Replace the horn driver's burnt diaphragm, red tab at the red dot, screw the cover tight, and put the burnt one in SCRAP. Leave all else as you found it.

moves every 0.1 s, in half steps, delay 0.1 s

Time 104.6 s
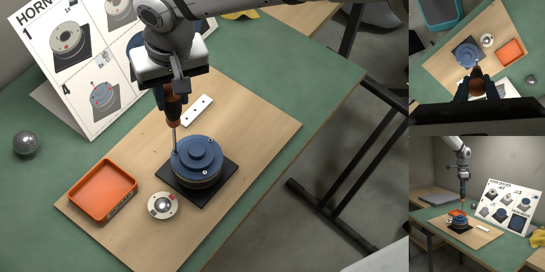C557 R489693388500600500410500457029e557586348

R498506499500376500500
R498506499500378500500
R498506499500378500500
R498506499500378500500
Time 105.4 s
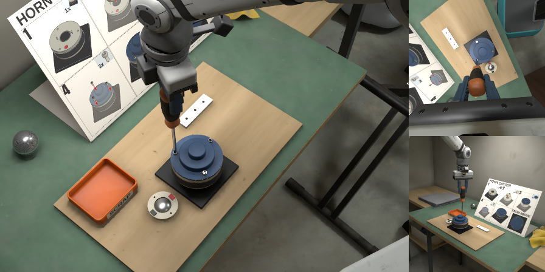C557 R490692388500600501552501415029e557586348

R498506499499378502500
R498506499500376500500
R498506499500376500500
R498504499499378502500
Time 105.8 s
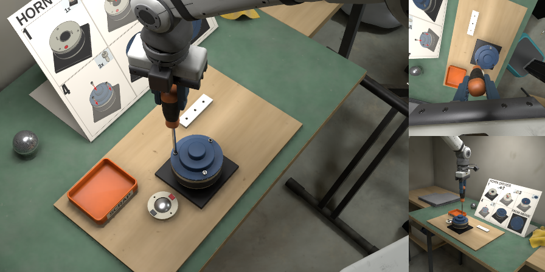C557 R490692389500600501598500482029e557586348

R498504499499378502500
R498504499499384502500
R498496499500422500500
R498488499499472502500
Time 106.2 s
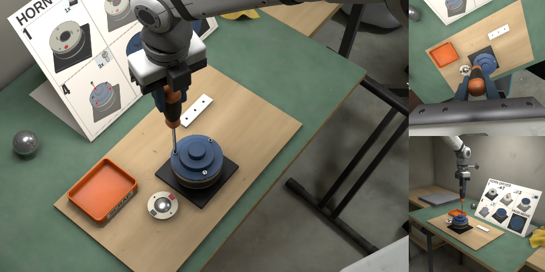C557 R490692390500600500581500558029e557586348

R500488500499540502500
R502492501500594500500
R502498501500622500500
R500500500500626500500
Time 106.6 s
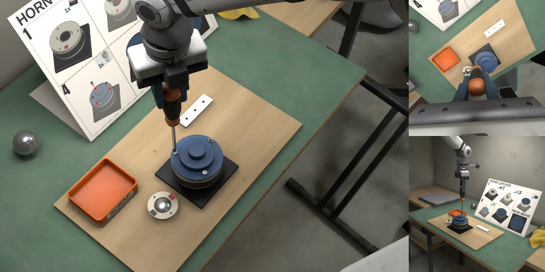C557 R490691390499600500596501526029e557585348

R500500500500626500500
R500498500500624500500
R502500501500624500500
R503500499500626500500
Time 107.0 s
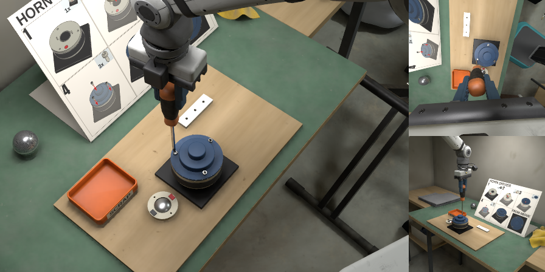C557 R490691389499600500583501444029e558585348

R503500499500626500500
R500498500500626500500
R500498500498626499500
R500498500498626499500
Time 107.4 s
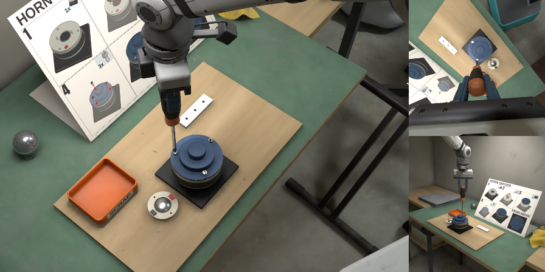C557 R490691388500600501510501401029e558585348

R502500501500626500500
R503500499500624500500
R501500498500624500500
R501498498500626500500
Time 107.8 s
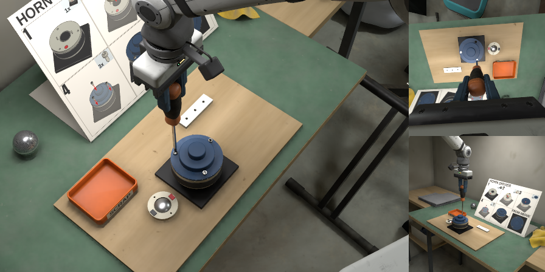C557 R489691388501600500431501428029e558585348

R501498498500626500500
R501498498500626500500
R498500499500626500500
R498502499500626500500
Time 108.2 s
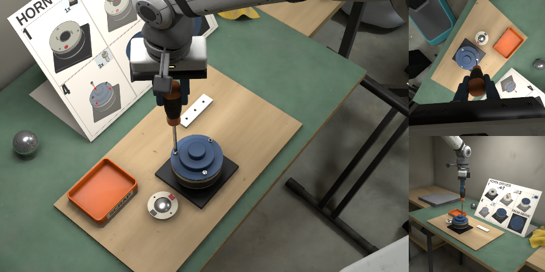C557 R489691389501600500400501506029e558585348

R499502497500626500500
R499502497500618500500
R498502499502578501500
R498504499
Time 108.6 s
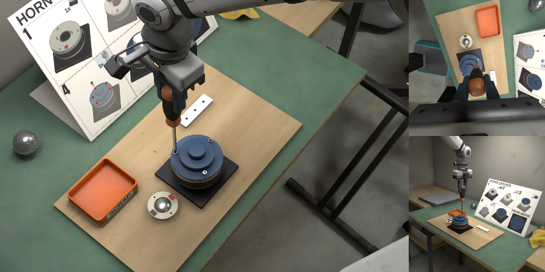C557 R489691389500600499437501578029e557585348

R500506500500506500500
R502508501
hold
hold
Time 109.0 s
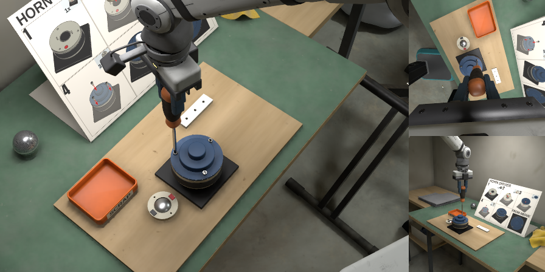C557 R489692389500600500443501582029e557586348

hold
R501504498500452500500
R501504498500402500500
R502504501500374500500
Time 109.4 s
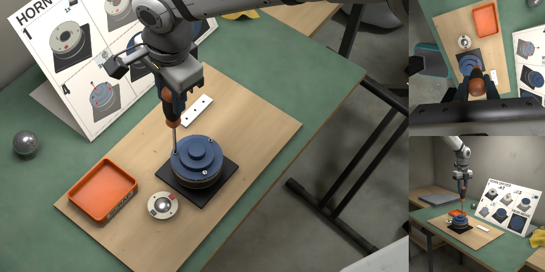C557 R489692389500600500428500569029e557585348

R502506501498374499500
R501506503498374499500
R500506500500372500500
R500506500500372500500
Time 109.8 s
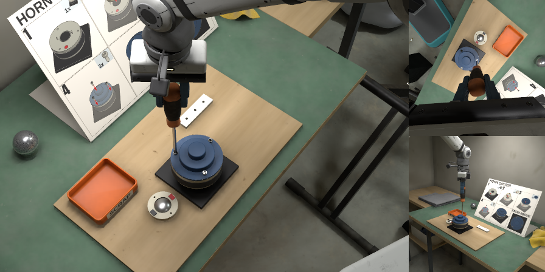C557 R489692389501600500401501490029e557585348

R500504500500372500500
R499506502500372500500
R499506502500372500500
R499506502500372500500
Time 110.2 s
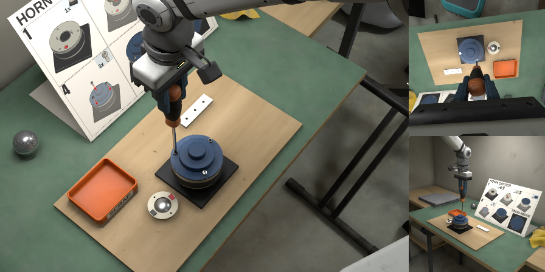C557 R489692388500600500444501417029e557586348

R499506502500372500500
R499506502500374500500
R500506500502374501500
R498506499502372501500
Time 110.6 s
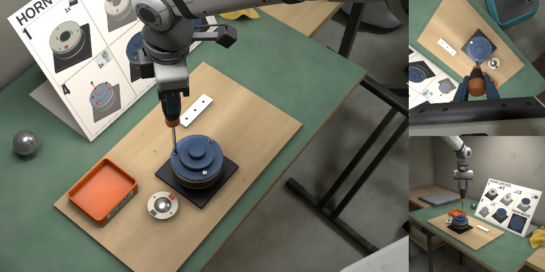C557 R490692388500600500527500404029e557586348

R498506499500372500500
R497506501500372500500
R498506499500372500500
R499506497499372502500
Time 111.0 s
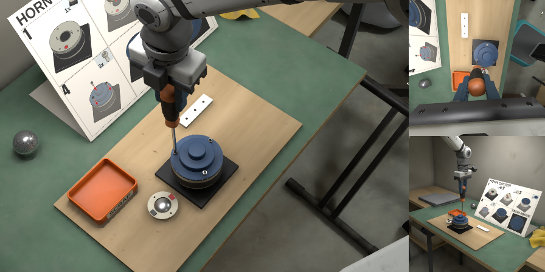C557 R490692389500600500586500449029e557586348

R499506497499372502500
R498506499499372502500
R498504499500380500500
R499498497500420500500
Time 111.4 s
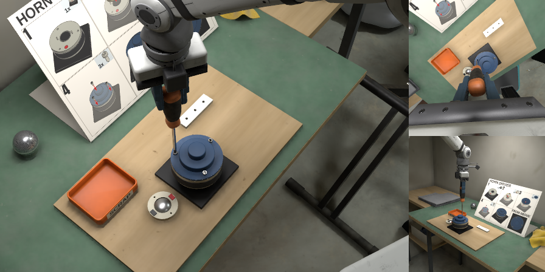C557 R490692390500600500590500543029e557586348

R499490497499472502500
R500488500499540502500
R500490500499594502500
R499498502500622500500
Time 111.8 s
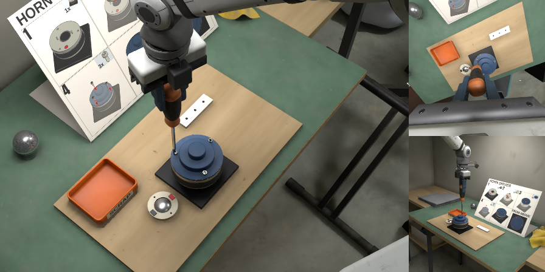C557 R490691389499600500589501546029e558585348

R499500502500626500500
R502500501500624500500
R502498501500624500500
R503500499500626500500
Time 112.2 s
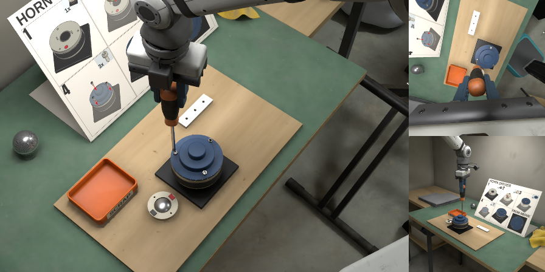C557 R490691389499600500593501463029e558585348

R502500501500626500500
R503500499500626500500
R502498501500626500500
R501500498498626499500
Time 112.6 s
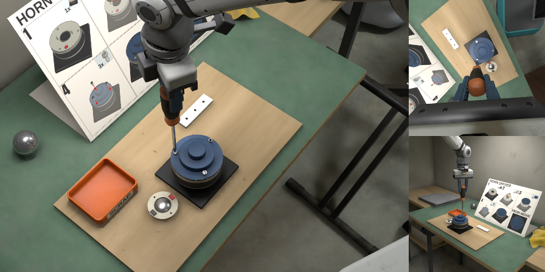C557 R490691388500600501531501405029e558585348

R500500500500626500500
R500500500500626500500
R501498498500624500500
R501498498500624500500
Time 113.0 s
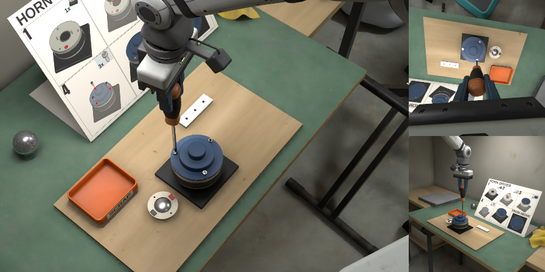C557 R489691388501600501448501415029e558585348

R501500498500626500500
R501500498500626500500
R501498498500626500500
R498498499500626500500
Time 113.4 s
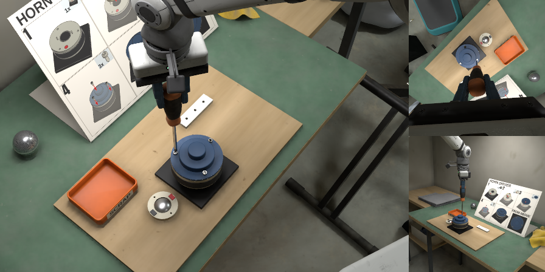C557 R489691388501600500401501485029e558585348

R498500499502626501500
R498502499502626501500
R500502500500618500500
R500502500499578502500
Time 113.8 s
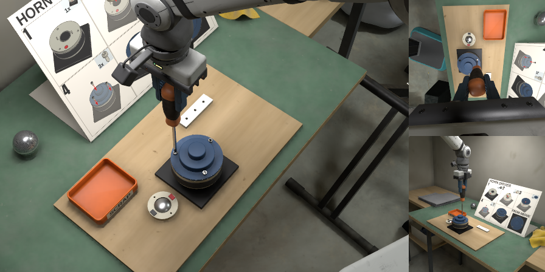C557 R488691389501600500425501566029e558585348

R502504501
R503506499500506500500
R501508498
hold
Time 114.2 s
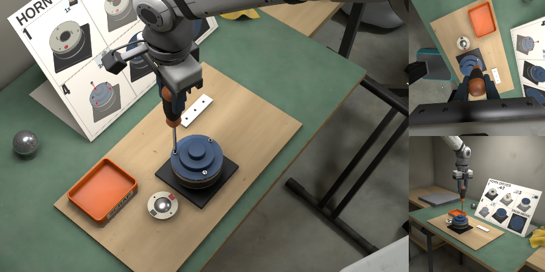C557 R489692389500600500443500582029e557585348

hold
hold
R500506500500452500500
R501506498500402500500
R500506500500374500500
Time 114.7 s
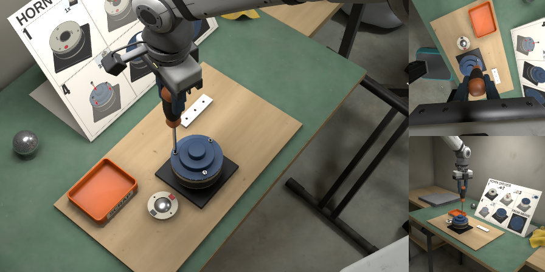C557 R489692389500600500442500581029e557585348

R500506500498372499500
R500506500498374499500
R502506501500374500500
R502506501500372500500
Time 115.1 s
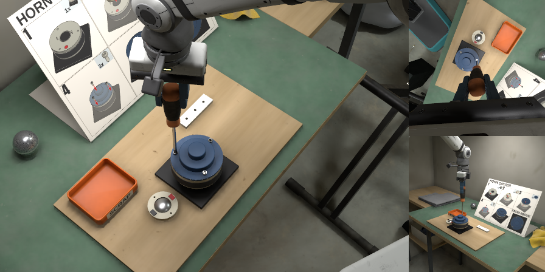C557 R489692389501600500400501501029e557585348

R499506502500372500500
R499506502500372500500
R499506502500372500500
R499506502500372500500
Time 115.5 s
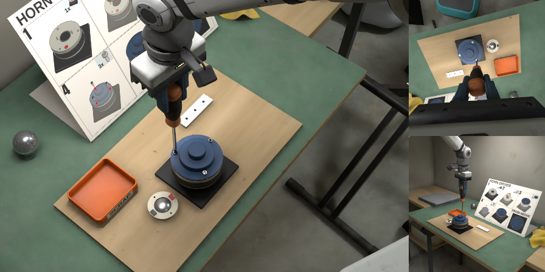C557 R489692388500600500435501424029e557585348

R497506501500372500500
R498506499500372500500
R498506499500372500500
R500506500500374500500
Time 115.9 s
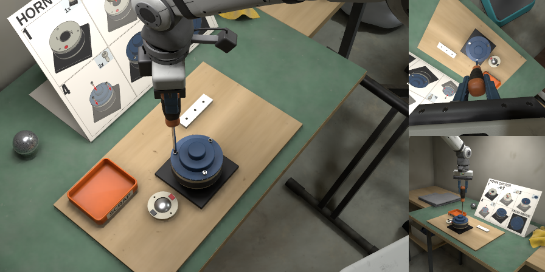C557 R490692388500600500516500401029e557586348

R500506500500374500500
R500506500500372500500
R498506499500372500500
R498506499500372500500
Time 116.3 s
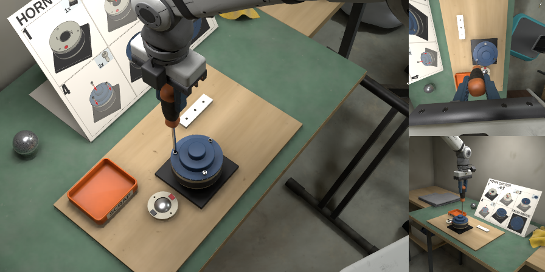C557 R490692389500600500580501439029e557586348

R501506498500372500500
R501506498499372502500
R501504498500380500500
R498498499500420500500
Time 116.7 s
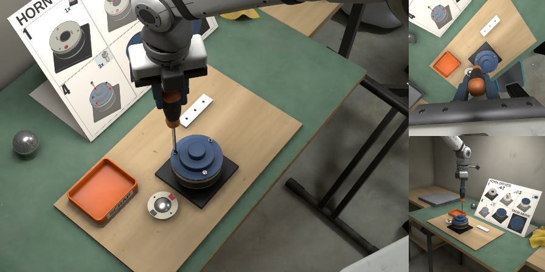C557 R490692390499600500595501533029e557586348

R498490499500472500500
R500490500500540500500
R500492500499592502500
R500498500500620500500
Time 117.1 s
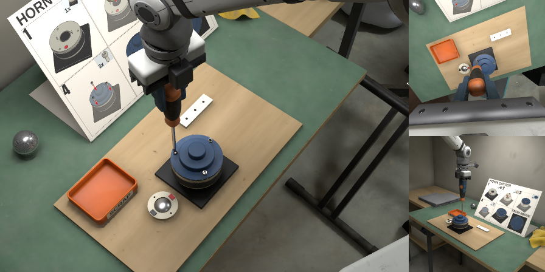C557 R490691390499600500584500554029e557585348

R500500500500626500500
R500500500500626500500
R500500500500626500500
R500498500500626500500
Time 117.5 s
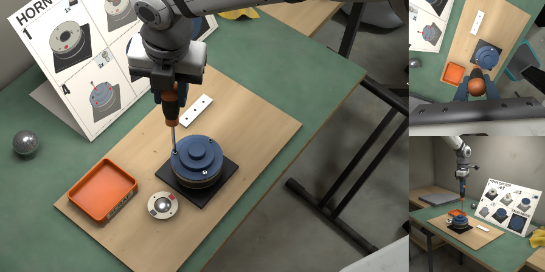C557 R490691389499600500596501473029e558585348

R502498501500624500500
R503498499500624500500
R503498499500626500500
R500500500500626500500
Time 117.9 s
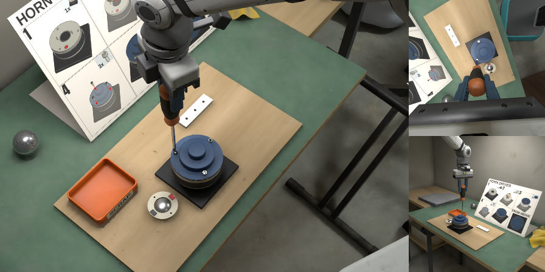C557 R490691388500600501542501409029e558585348

R500500500500626500500
R501500498500626500500
R501498498500626500500
R501498498499626502500
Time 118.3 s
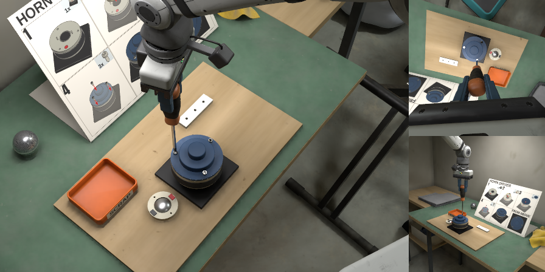C557 R489691388501600501457501410029e558585348

R501498498499626502500
R501500498500626500500
R500500500500626500500
R500500500500624500500
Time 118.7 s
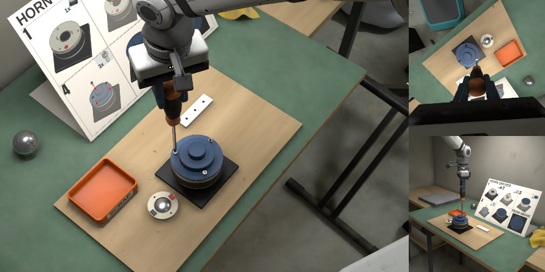C557 R489691388501600500403501475029e558585348

R500500500500626500500
R501500498500626500500
R498502499500618500500
R500502500500576500500
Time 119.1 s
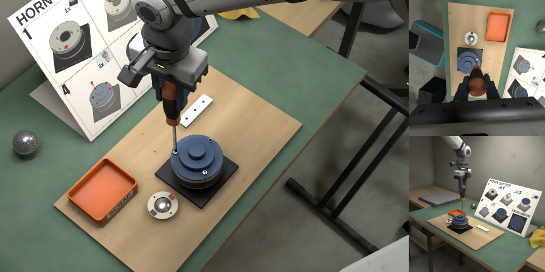C557 R489691389501600499418501557029e558585348

R500504500500532500500
R500506500
R501508498
R501506498500500500500
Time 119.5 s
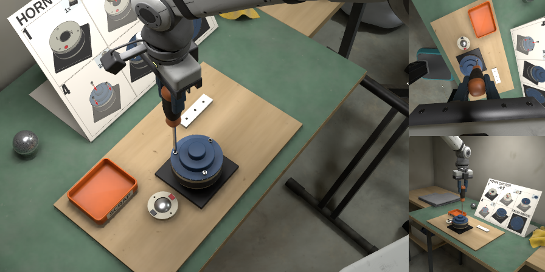C557 R489692389500600500442501582029e557585348

hold
hold
R500504500498452499500
R500506500498404499500
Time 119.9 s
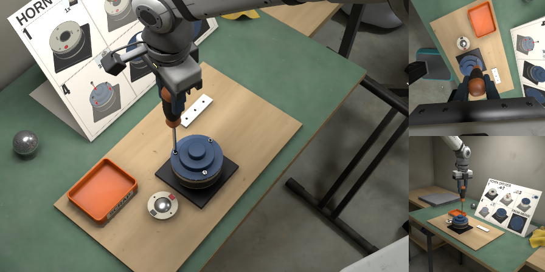C557 R489692389500600500442500582029e557585348

R502506501500376500500
R502506501500372500500
R502506501500372500500
R499506502500372500500
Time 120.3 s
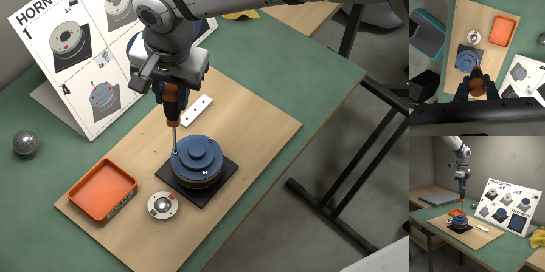C557 R489692389500600500402500522029e557585348

R499506502500372500500
R499506502500372500500
R499506502500374500500
R500506500500374500500
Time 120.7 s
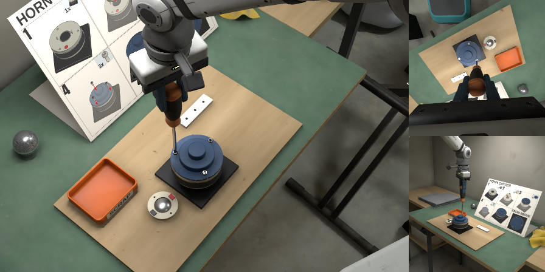C557 R489692388501600500420501439029e557585348

R500506500500372500500
R500506500500372500500
R500506500500372500500
R498506499500372500500
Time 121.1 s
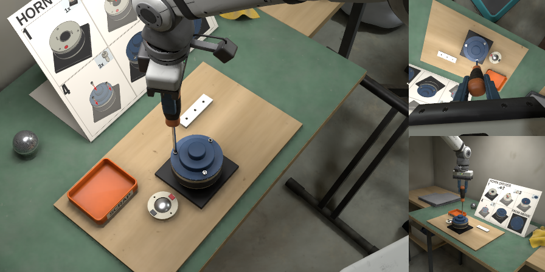C557 R490692388500600501495501400029e557585348

R498506499500372500500
R498506499500372500500
R498506499500372500500
R498506499500372500500
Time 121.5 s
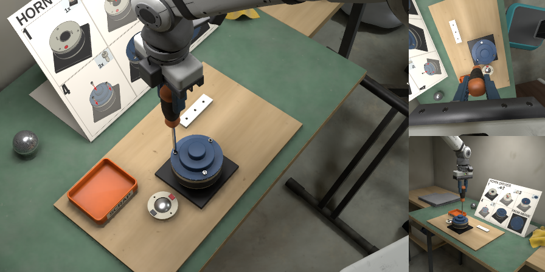C557 R490692389500600501573501432029e557586348

R498506499500374500500
R500506500500374500500
R501506498499372502500
R500506500499380502500
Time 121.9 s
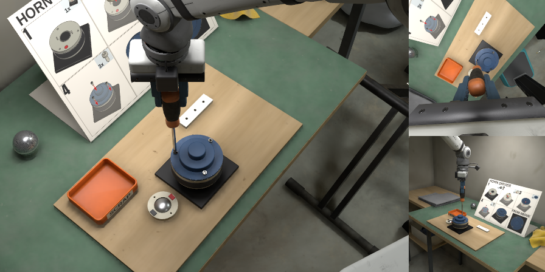C557 R490692389500600501600500500029e557586348

R498498499500420500500
R497490498500472500500
R498488499500538500500
R500492500499592502500
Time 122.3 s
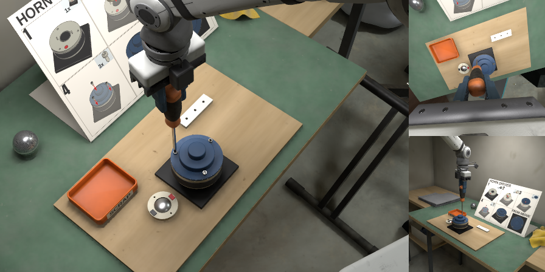C557 R490692390500600500579500562029e557585348

R502498501500622500500
R500500500500626500500
R500500500500626500500
R502500501500626500500
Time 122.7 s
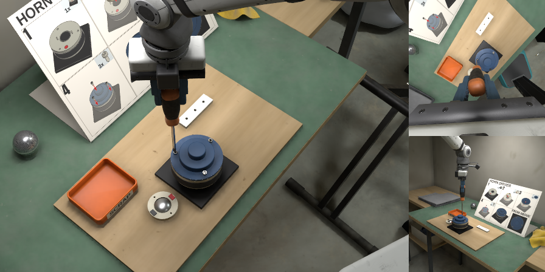C557 R490691389499600500600501494029e558585348

R503500502500626500500
R502500501500624500500
R500500500500624500500
R500500500500626500500
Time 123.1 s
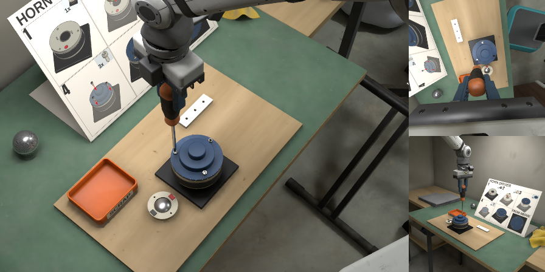C557 R490691389500600501568501427029e558585348

R502500501500626500500
R503498499500626500500
R503498499500626500500
R501498498500626500500
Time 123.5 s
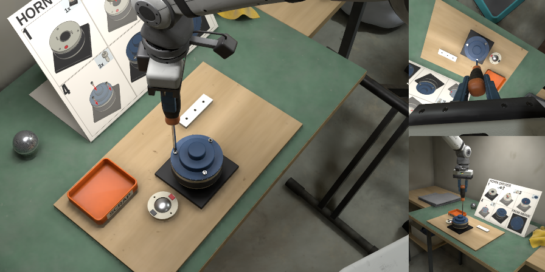C557 R490691388500600501478501402029e558585348

R500500500499626502500
R500500500499626502500
R501500498500626500500
R501498498500626500500
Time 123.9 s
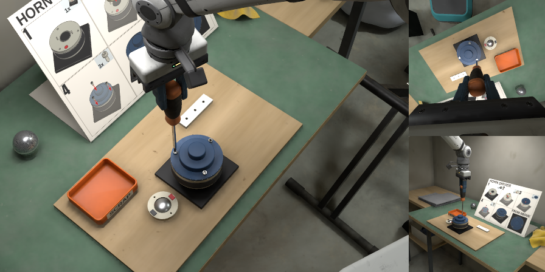C557 R489691388500600500411500454029e558585348

R499498497500624500500
R500500500500624500500
R500502500500626500500
R498502499500618500500
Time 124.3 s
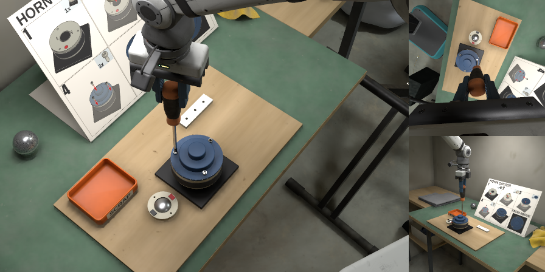C557 R489691389501600500407501538029e558585348

R498502499500578500500
R498504499
R500508500500506500500
R501508498
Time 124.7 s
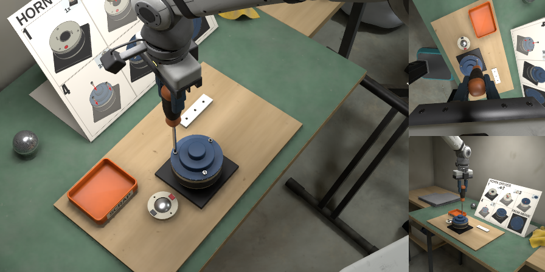C557 R489692389500600499442501581029e557585348

R501506498
R501506498500500500500
hold
hold
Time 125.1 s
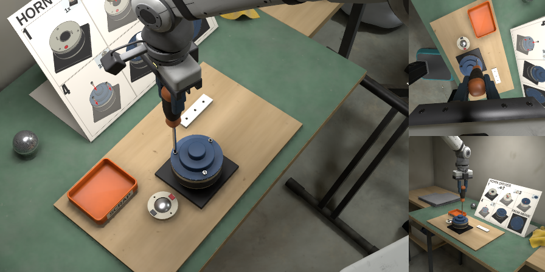C557 R489692389500600500443500582029e557585348

R500506500500452500500
R500506500500402500500
R500506500500374500500
R500506500500372500500
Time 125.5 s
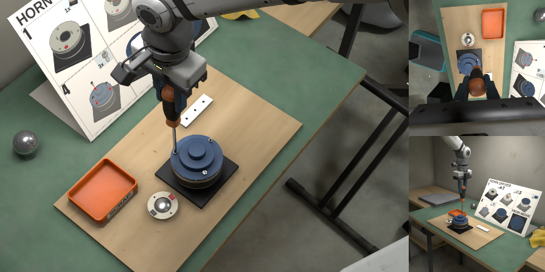C557 R489692389500600500415500552029e557585348

R500506500500372500500
R500506500500372500500
R502506501500374500500
R501506503500374500500
